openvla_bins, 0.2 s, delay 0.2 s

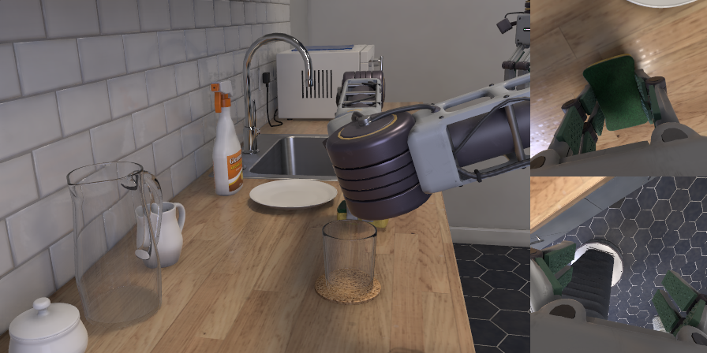R 560 -186 1095, 5 96 28, 86 -18 48, 112. L 194 61 1046, 5 96 27, 34 -27 90, 52. Camera 399, -4 -96 -29

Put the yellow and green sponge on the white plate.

128 128 128 128 128 128 255 110 112 143 129 128 129 113
